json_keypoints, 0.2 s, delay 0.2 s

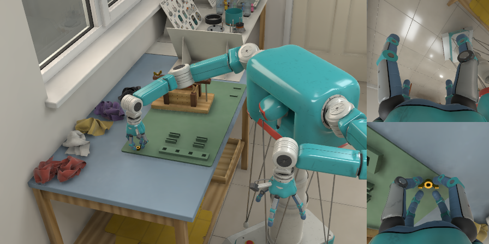R 575 -357 34, 0 0 -100, 57 -82 0, 32, tips 0 -23 123, 22 0 123, 0 23 123, -22 0 123. L 385 397 215, 0 0 -100, 51 -86 0, 126, tips 0 73 123, 73 0 123, 0 -73 123, -73 0 123. Base. Camera 1036 1161 1224, -34 -75 -57, -89 45 -6
{"right": {"points": [575.3, -356.6, 153.9, 560.4, -335.5, 33.8, 590.1, -378.3, 33.9], "thumb": [0.0, -22.8, 123.3], "index": [22.2, 0.0, 122.9], "middle": [0.0, 22.7, 123.0], "ring": [-22.1, 0.0, 122.9]}, "left": {"points": [384.8, 396.9, 335.4, 421.5, 333.5, 215.5, 347.7, 459.6, 215.2], "thumb": [0.0, 72.7, 123.1], "index": [72.8, 0.0, 123.1], "middle": [0.0, -72.8, 123.1], "ring": [-72.8, 0.0, 123.1]}, "base": [0.0, 0.0, 0.000]}

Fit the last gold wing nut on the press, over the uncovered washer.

{"right": {"points": [575.7, -356.9, 146.2, 560.8, -335.9, 26.2, 590.4, -378.5, 26.3], "index": [22.5, 0.0, 123.0], "middle": [0.0, 23.0, 123.1], "ring": [-22.4, 0.0, 123.0]}, "left": {"points": [384.6, 396.9, 335.4, 421.4, 333.5, 215.6, 347.6, 459.5, 215.3]}, "base": [0.1, 0.0, 0.000]}
